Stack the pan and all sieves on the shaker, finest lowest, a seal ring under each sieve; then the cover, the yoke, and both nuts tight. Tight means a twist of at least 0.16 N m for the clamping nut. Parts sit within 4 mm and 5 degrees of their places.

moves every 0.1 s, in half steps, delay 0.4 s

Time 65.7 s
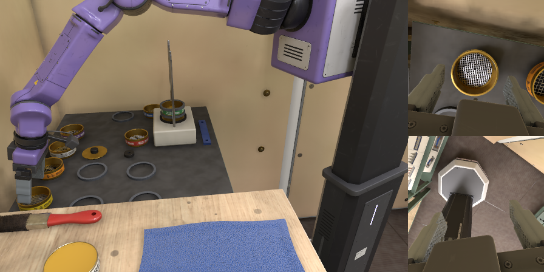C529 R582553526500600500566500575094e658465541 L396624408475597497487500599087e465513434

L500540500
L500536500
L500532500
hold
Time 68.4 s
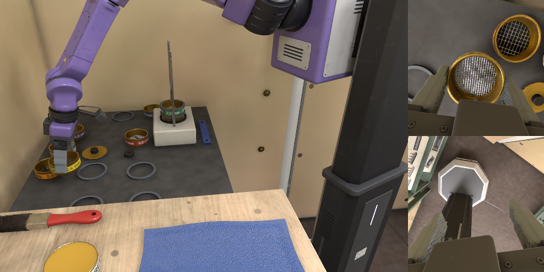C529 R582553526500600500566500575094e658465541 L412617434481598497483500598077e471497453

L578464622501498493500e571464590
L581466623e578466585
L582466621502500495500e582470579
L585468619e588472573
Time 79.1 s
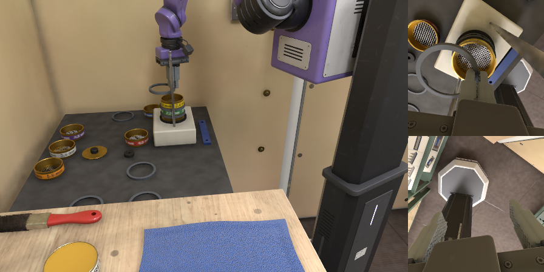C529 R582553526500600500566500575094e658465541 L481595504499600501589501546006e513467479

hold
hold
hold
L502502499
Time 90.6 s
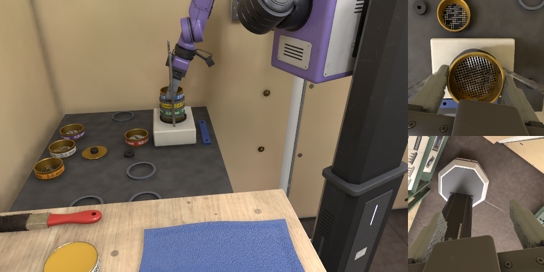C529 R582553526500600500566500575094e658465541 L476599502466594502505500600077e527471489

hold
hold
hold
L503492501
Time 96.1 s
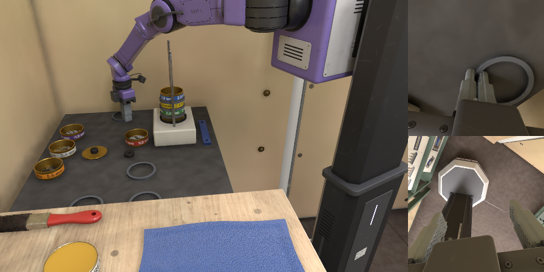C529 R582553526500600500566500575094e658465541 L429636528500600500439500580006e481532483

hold
hold
hold
L505482496500498500500
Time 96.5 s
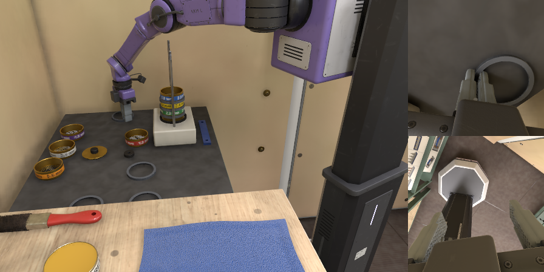C529 R582553526500600500566500575094e658465541 L430636528500600500439500580006e481532483

L512462492500494500500
L525436482500488500500
L540422472501482497500
L555406463501474497500
L566398458501468497500
L574392456499464498500e530350475
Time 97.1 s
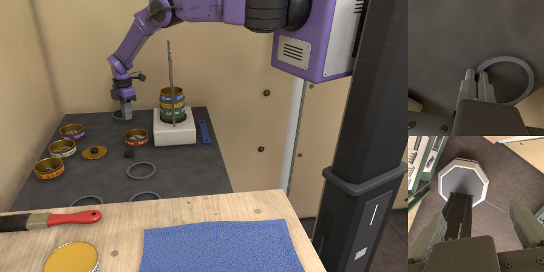C529 R582553526500600500566500575094e658465541 L431632527500600500438499578006e480524483

L580390453499462498500
L584390453496462497500
L589392454497462499500
L593398454497460499500
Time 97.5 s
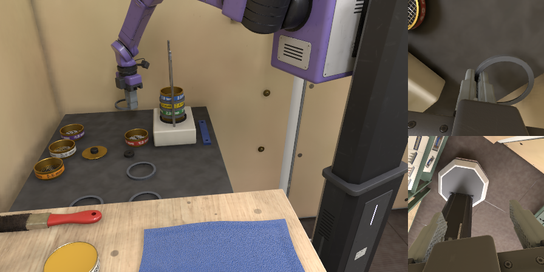C529 R582553526500600500566500575094e658465541 L440617521500600502426499568006e482501481

L598406454497460499500
L602420454496462500500
L605438455494466501500
L602460458494470501500
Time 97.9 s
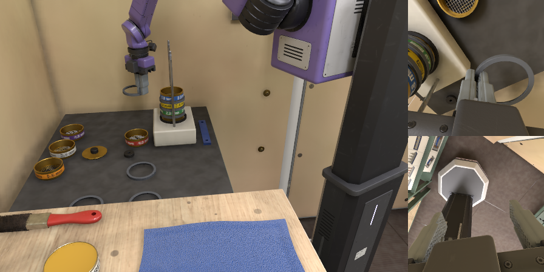C529 R582553526500600500566500575094e658465541 L454600514500600502414499551006e492480476

L597482461495474498500
L589504464497480499500
L582520468501484497500
L563528474502488499500
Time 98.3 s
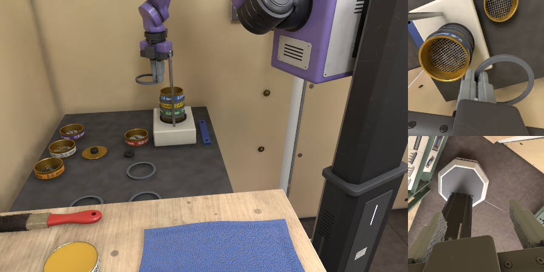C529 R582553526500600500566500575094e658465541 L470589507499600500406499533006e507466473

L544530481
L524522491502496499500
hold
hold
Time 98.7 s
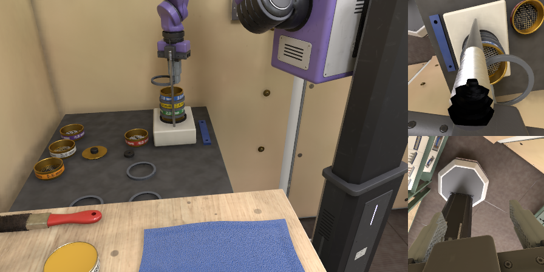C529 R582553526500600500566500575094e658465541 L483590502499600499403500524006e514463473

hold
hold
L502500499499500498500
L501504497497500495500
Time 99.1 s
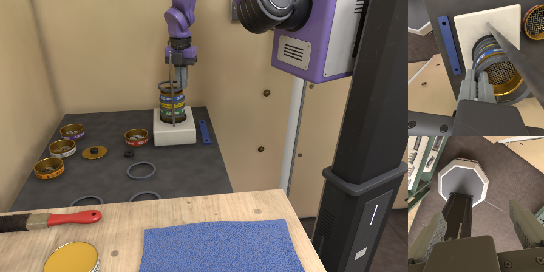C529 R582553526500600500566500575094e658465541 L486593501500600500402500522006e513463474

L503508496494500492500
L501510497
L502510499
L502508499499500498500
L502508499
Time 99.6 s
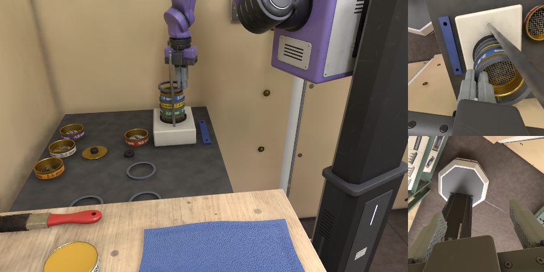C529 R582553526500600500566500575094e658465541 L486594500502600499402502522006e512464474

L500506500
hold
hold
L500502500500500500511
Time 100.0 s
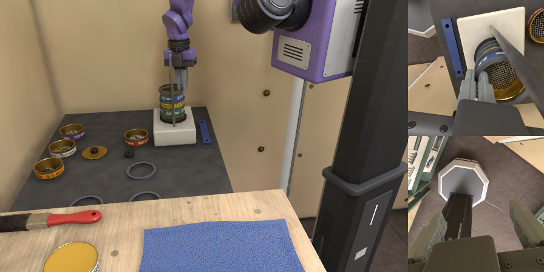C529 R582553526500600500566500575094e658465541 L486595500504600497402504522006e511465475

hold
hold
hold
hold
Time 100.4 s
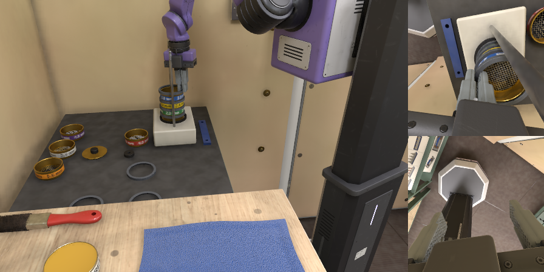C529 R582553526500600500566500575094e658465541 L486596500504600497402504522018e511465476

hold
L496488502502500504500
L491476504502504508500
L479458512502510510500e521478479
L464448517503516505540e509478472
L440444518503524501540e486484460
L417448511504530498540e463492455
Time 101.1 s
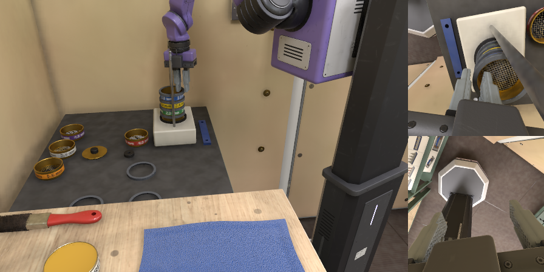C529 R582553526500600500566500575094e658465541 L486595501502600498402503522017e512465475

L395462499504538498536e442504452
L381480483502542499500e425516454
L373502470500544500500
L370520460497544504500
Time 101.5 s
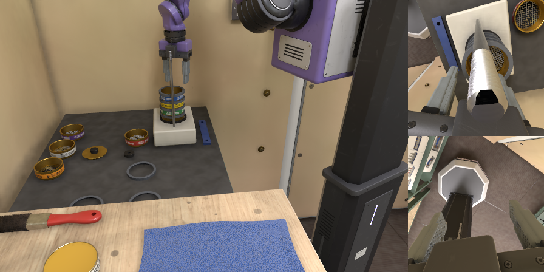C529 R583553526500600500566500575094e658465541 L478586503500600499406500533061e511462470

L373538452495544504500
L377548450494544507500
L379554446493544508500
L381558446493542508500
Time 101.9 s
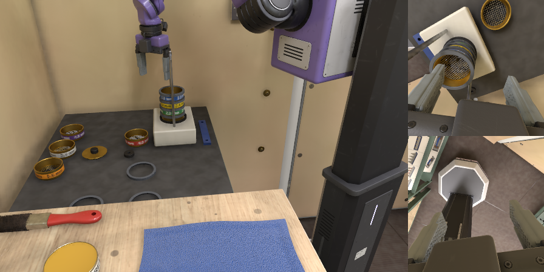C529 R582553526500600500566500575094e658465541 L459585500501600500416501554088e499465463

L383562445494542510500e431572480
L384566447494542510500e433576476
L384568447493542512500e438580476
L386568446493542514500
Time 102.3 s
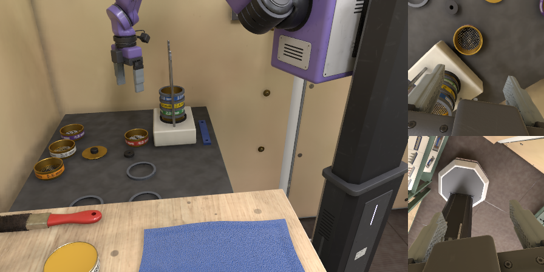C529 R582553526500600500566500575094e658465541 L440593492497600497431500573088e486475461

L386570446493542514500
L389570448495542513500
L390572450495540513500
L395570452498538514500
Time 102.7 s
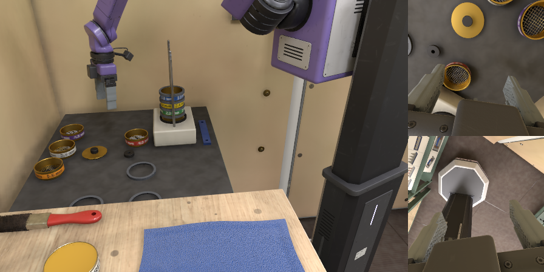C529 R582553526500600500566500575094e658465541 L421603483491599494450501586088e476487457

L402564456498536514500
L415558461500532513500
L433548470499524512500
L452540478500516509500
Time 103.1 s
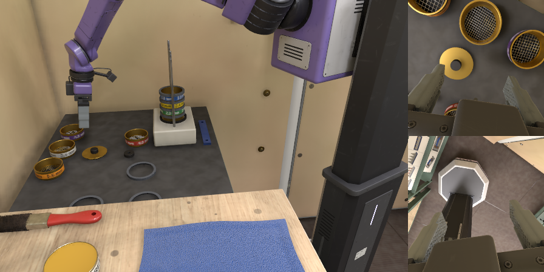C529 R582553526500600500566500575094e658465541 L404614475484599494470501595088e469503453

L473526489501510506500
hold
hold
hold
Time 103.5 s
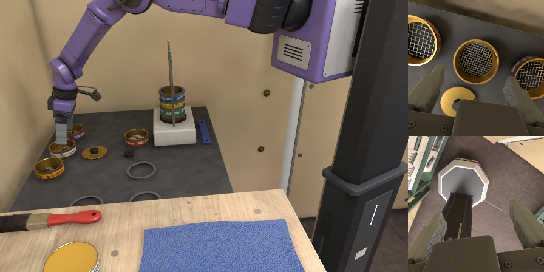C529 R582553526500600500566500575094e658465541 L392623469478597496485501599088e466516449

hold
hold
hold
L501500502
hold
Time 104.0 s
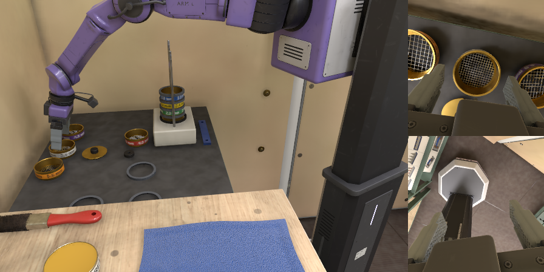C529 R582553526500600500566500575094e658465541 L390625468476597497487500599088e466518449

L501500502
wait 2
L499516503
L497534504
L497548504
L497548504
L498534501
hold
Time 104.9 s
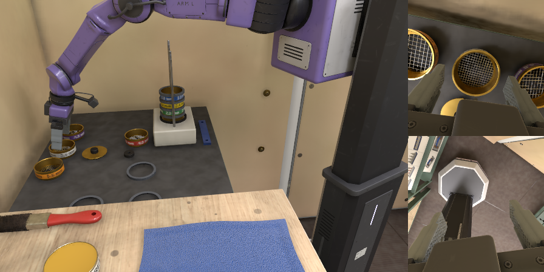C529 R582553526500600500566500575094e658465541 L390625469476597497487500599088e466520450

hold
hold
hold
L500500500500500500478
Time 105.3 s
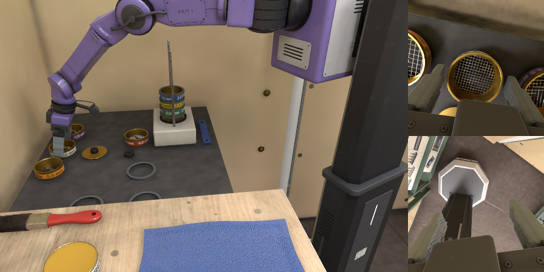C529 R582553526500600500566500575094e658465541 L390633469476597497487500599088e466527451

hold
hold
hold
hold
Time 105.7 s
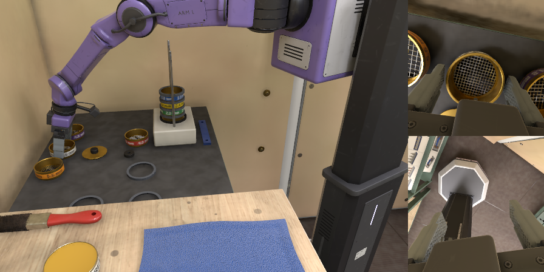C529 R582553526500600500566500575094e658465541 L390633469476597497487500599084e466527451

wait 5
L505480502
L514460507499500498500
L532438516
L551428524e505396491
L573420532500500496500e512384497
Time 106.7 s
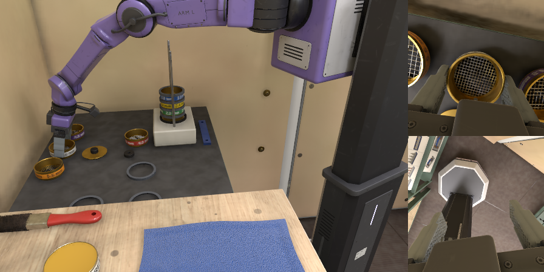C529 R582553526500600500566500575094e658465541 L390633469476597497487500599077e466527451

L589418538e521380503
L600418543499500494500
L606420545499500494500
L608422546
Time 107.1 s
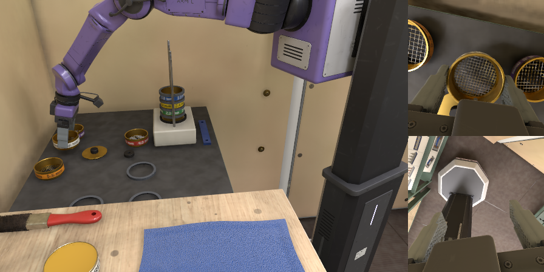C529 R582553526500600500566500575094e658465541 L396623473477597497487500599077e466512450

L610424545499500494500
L613426546
L615428547
L616432549498500496500
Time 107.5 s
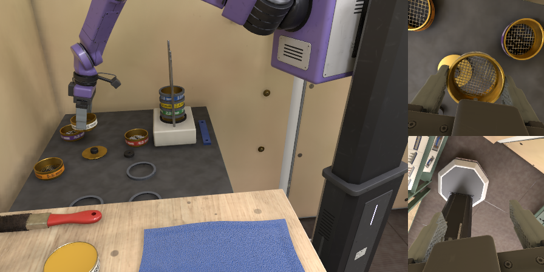C529 R582553526500600500566500575094e658465541 L412610480479598498487500599077e472493453

L619434550e574424525
L621438549e576430521
L622444548e578436520
L624452547e586442528
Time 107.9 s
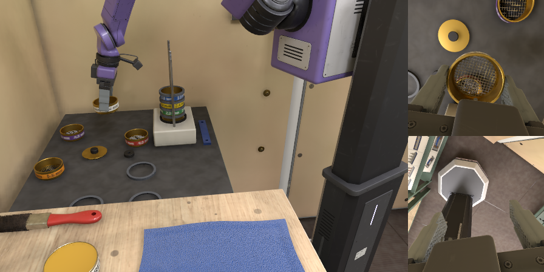C529 R582553526500600500566500575094e658465541 L430599487481598498487500599077e483478459

L626460546500500500500
L623474541501500502500
L618486535500500504500
L605500525498500505500
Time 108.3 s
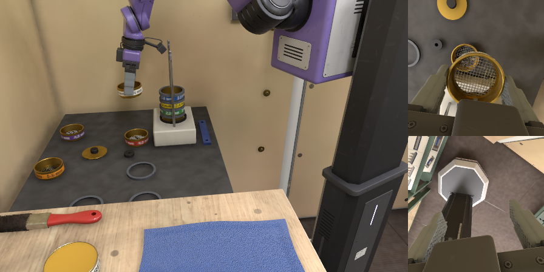C529 R582553526500600500566500575094e658465541 L449589495481598497487500599077e495468462

L590512517499500507500
L565518511498500505500
L543520506
L523514502
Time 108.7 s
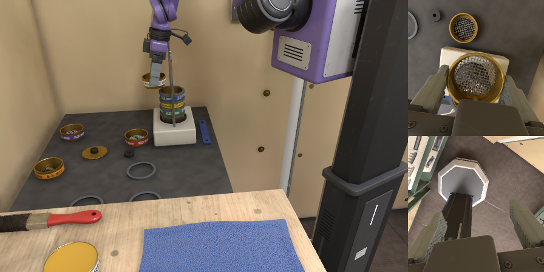C529 R582553526500600500566500575094e658465541 L467586501479598497487500599077e510462469

hold
hold
hold
hold
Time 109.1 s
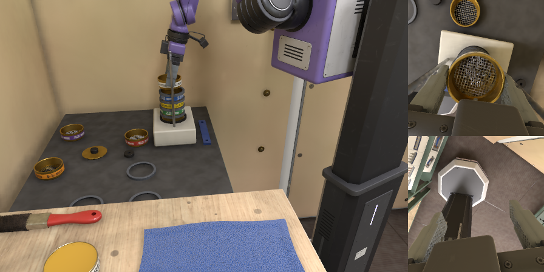C529 R583553526500600500566500575094e658465541 L476589502477597496487501599077e518462475

hold
L501504502
L501506502
L501510502
L500510500501500502500
L500512500
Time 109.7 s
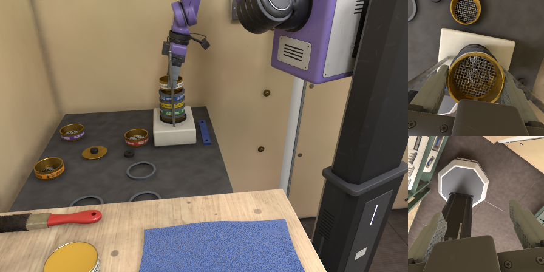C529 R582553526500600500566500575094e658465541 L477589502477597497487500599077e518462475

L502512499
L500510500
L500510500
L500508500
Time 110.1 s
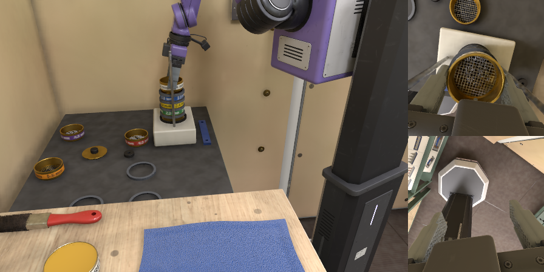C529 R582553526500600500566500575094e658465541 L477591502476597497487500599077e518463477

L500506500
L501504502
L501502502500500500510
L500500500500500500509
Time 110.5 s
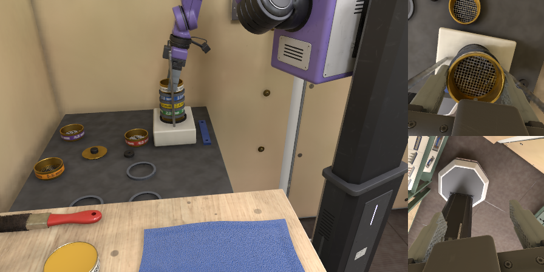C529 R582553526500600500566500575094e658465541 L477593502476597497487500599077e518464479

L500500500
hold
hold
hold
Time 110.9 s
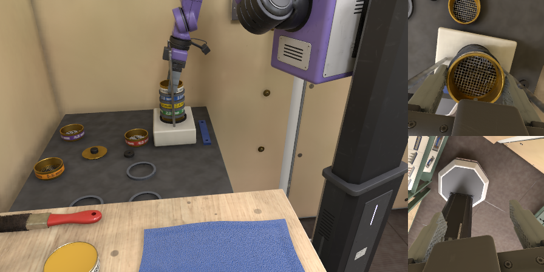C529 R582553526500600500566500575094e658465541 L477593503476597497487500599087e518465479

hold
L497494499
L492490497
L483488497499498498500
L473490495
L459494493500496496500
L446498488501494493500
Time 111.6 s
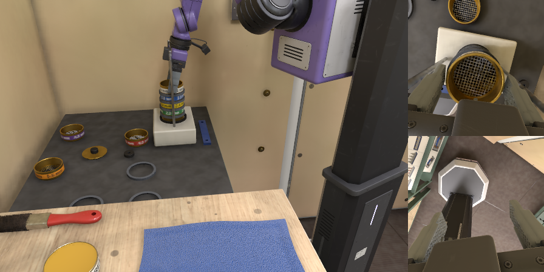C529 R582553526500600500566500575094e658465541 L476593503476597497487500599086e518465479

L435504480502490490500e424510461
L426510471502486490460e417516455
L420518454501480488460e412522451
L416526434503476488460
